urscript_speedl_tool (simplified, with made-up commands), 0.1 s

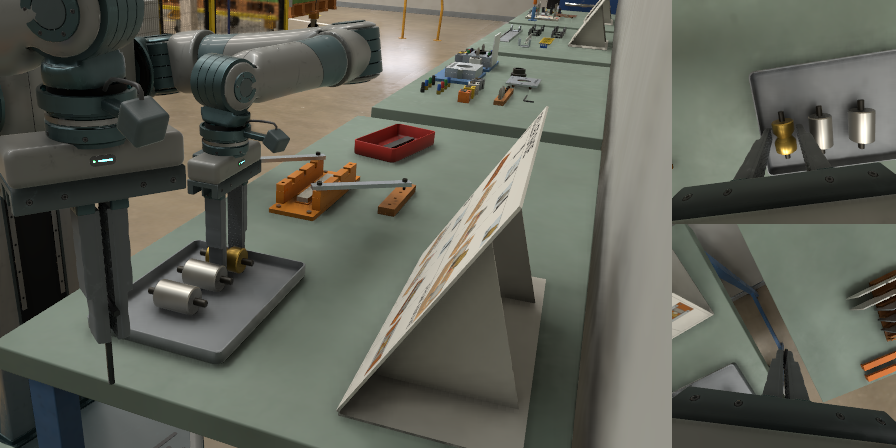R -177 312 495, 0 100 0, -83 0 -56, 4. L -138 446 898, 0 100 0, -35 0 -94, 45. Base. Camera 467, 2 39 92, 100 -5 0

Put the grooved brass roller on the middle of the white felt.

right: speedl(in_tool([0.000, 0.000, 0.000, 0.00, 0.00, 0.00]), a=5)
right: rq_move(255)
left: speedl(in_tool([0.000, 0.000, 0.000, 0.00, 0.00, 0.00]), a=5)
left: rq_move(245)
set_base([0.000, 0.000, 0.00])
